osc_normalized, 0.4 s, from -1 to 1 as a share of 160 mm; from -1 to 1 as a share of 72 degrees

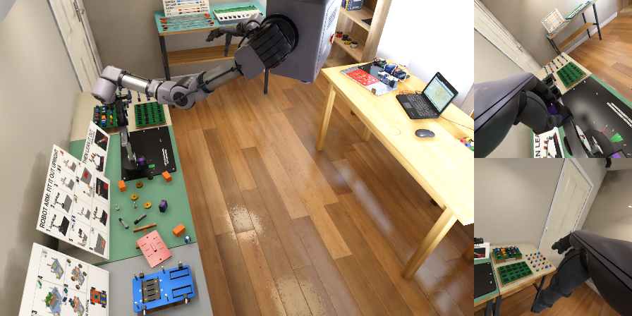R 474 -277 1247, 43 27 -86, 90 -22 38, 96, tips 15 -12 123, 26 105 124, 5 106 125, -16 106 122, -40 102 103. L 682 238 1113, 1 -4 -100, -64 77 -4, 14, tips 15 -32 124, 22 -61 125, 5 -61 124, -12 -43 56, -28 -40 51. Base. Camera -249 1075 1947, 30 -66 -69, -91 -42 0

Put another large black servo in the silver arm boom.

[0.000, 0.000, 0.000, 0.000, 0.000, 0.000, -1.00, 0.000, 0.000, 0.000, 0.000, 0.000, 0.000, 0.000, 0.000, 0.000, 0.000, 0.000, 0.000, 0.000, 0.000, 0.000, 0.000, -0.001, -0.064, 0.003, 0.009, 0.000, 1.00, 0.000, 0.000, 0.000, 0.000, 0.000, 0.000, 0.000, 0.000, 0.000, 0.000, 0.000, 0.000, 0.000, 0.000, 0.000, 0.000, 0.000, 0.000]
